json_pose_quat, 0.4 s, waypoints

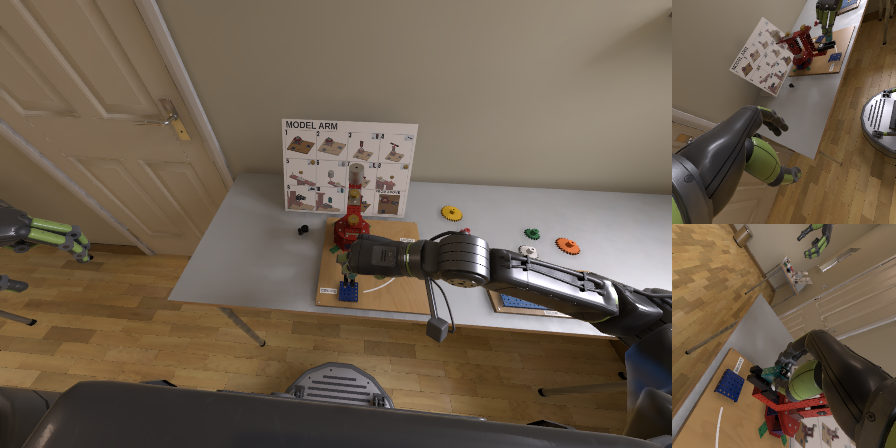R 337 -13 953, 36 25 -90, 1 96 27, 12, tips 15 31 124, 23 58 126, 6 59 125, -10 42 56, -22 42 51. L 228 469 1080, 0 -1 -100, -76 65 0, 61, tips 15 -9 125, 24 -85 125, 7 -84 125, -10 -40 66, -22 -40 59. Base. Head 5 50. Camera 97 9 1395, 63 5 -77, 8 -100 0
{"right": {"position": [0.337, -0.013, 0.953], "rotation": [0.180, 0.027, 0.974, 0.131], "gripper": 0.012, "thumb": [0.015, 0.031, 0.124], "index": [0.023, 0.058, 0.126], "middle": [0.006, 0.059, 0.125], "ring": [-0.010, 0.042, 0.056], "little": [-0.022, 0.042, 0.051]}, "left": {"position": [0.228, 0.469, 1.080], "rotation": [0.003, 0.416, -0.909, 0.002], "gripper": 0.061, "thumb": [0.015, -0.009, 0.125], "index": [0.024, -0.085, 0.125], "middle": [0.007, -0.084, 0.125], "ring": [-0.010, -0.040, 0.066], "little": [-0.022, -0.040, 0.059]}, "base": [0.000, 0.000, 0.000], "head": [0.084, 0.880]}

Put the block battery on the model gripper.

{"right": {"position": [0.337, -0.011, 0.952], "rotation": [0.185, 0.034, 0.973, 0.135], "gripper": 0.000, "thumb": [0.017, 0.049, 0.119], "index": [0.022, 0.049, 0.123], "middle": [0.006, 0.053, 0.122], "ring": [-0.011, 0.042, 0.057], "little": [-0.021, 0.041, 0.051]}, "left": {"position": [0.227, 0.468, 1.080], "ring": [-0.010, -0.040, 0.065], "little": [-0.021, -0.039, 0.059]}, "head": [0.081, 0.880]}
